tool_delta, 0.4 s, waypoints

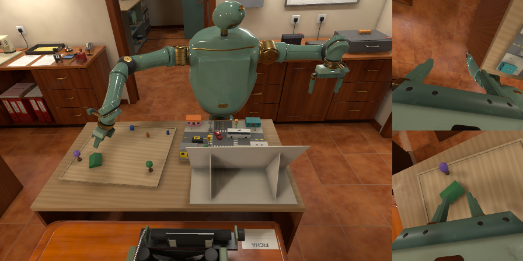R -481 698 854, -51 85 10, 20 0 98, 42. L 582 570 1029, 0 100 0, -100 0 2, 110. Base. Camera 812, -3 61 79, 100 4 0

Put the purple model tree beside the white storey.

R570478545534504448500 L500500500500500500500 B500500500
